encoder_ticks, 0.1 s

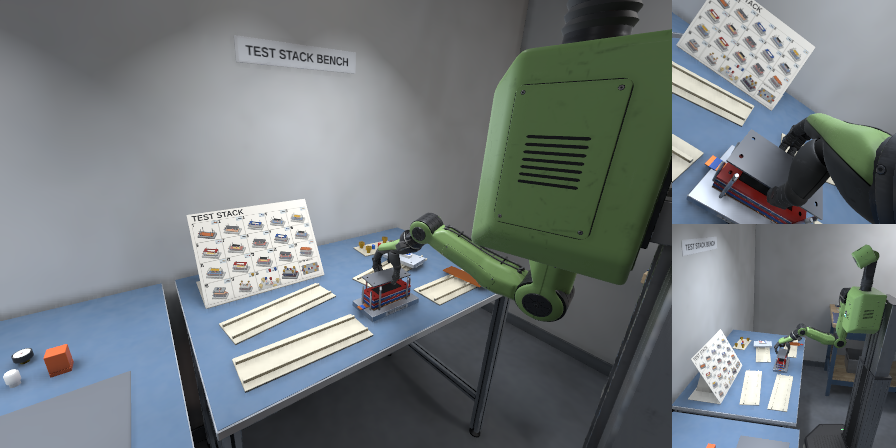R joints -5 10 117 -71 16, 467 -214 108, 9 0 -100, 98 -20 9, 53, tips 14 11 124, 24 79 125, 6 80 126, -10 43 56. Torso joints 829. Base. Camera -35 477 559, 68 -65 -32, -69 -73 1
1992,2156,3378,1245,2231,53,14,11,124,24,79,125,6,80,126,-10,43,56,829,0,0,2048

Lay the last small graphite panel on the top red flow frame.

1985,2157,3380,1250,2234,39,15,26,123,23,73,125,6,72,124,-10,43,56,829,0,0,2048
